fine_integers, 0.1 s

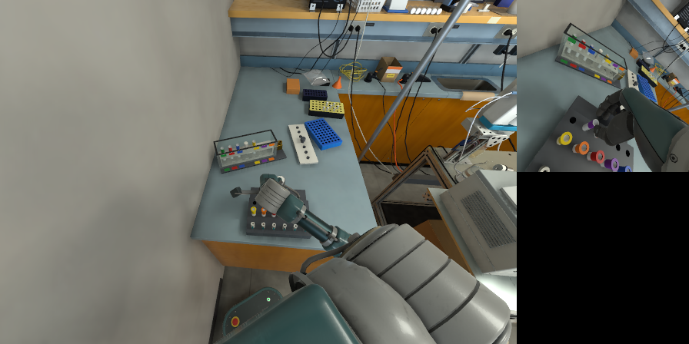R 414 -227 120, 4 0 -100, 86 -51 4, 17, tips 15 31 124, 24 62 125, 6 63 125, -10 41 66, -21 40 59. Base. Head -29 54. Camera 116 -39 743, 52 -28 -81, -48 -88 0
41398,-22735,11994,27125,15353,566,1707,1523,3052,12409,2417,6224,12520,582,6294,12509,-1001,4068,6565,-2116,3962,5915,0,0,0,-4987,9373

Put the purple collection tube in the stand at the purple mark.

41388,-22811,10494,27162,15221,445,2483,1523,2652,12409,2417,6724,12520,582,6694,12509,-1007,4068,6561,-2086,3964,5931,-3,-12,1,-4989,9372
